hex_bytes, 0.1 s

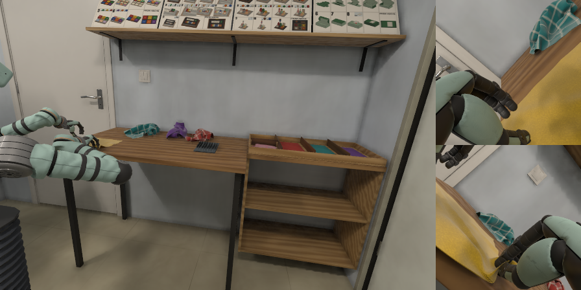R -608 340 1046, 10 75 65, 11 -66 75, 0, tips 8 37 102, 16 41 105, 3 46 105. L -761 309 1170, 7 91 41, -14 42 -90, 26, tips 13 -20 104, 18 -59 105, 3 -59 105. Base. Camera 1158, 2 27 96, 100 -6 0

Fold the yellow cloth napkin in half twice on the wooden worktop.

800800800800800800FFF8008008008008008008008008007B88C179F86680280393D8008008008007F28008007F2800800800800
